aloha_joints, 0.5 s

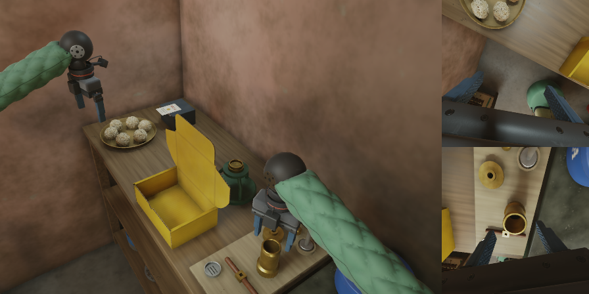R joints 84 36 -77 111 89 -100 -114, 703 -67 139, 0 0 -100, 15 -99 0, 72. L joints 59 77 -35 106 90 -115 26, 641 602 247, 0 0 -100, 0 -100 0, 110. Torso joints 529. Base. Camera 208 -313 804, 61 52 -59, 66 -75 3
[1.027, 1.340, -0.613, 1.854, 1.567, -2.007, 0.455, 1.00, 1.472, 0.633, -1.344, 1.943, 1.550, -1.751, -1.995, 0.66, 0.529, 0.000, 0.000, 0.000]

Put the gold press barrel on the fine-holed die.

[1.027, 1.339, -0.613, 1.854, 1.567, -2.008, 0.455, 1.00, 1.419, 0.636, -1.372, 1.941, 1.490, -1.712, -2.006, 0.60, 0.529, 0.000, 0.000, 0.000]
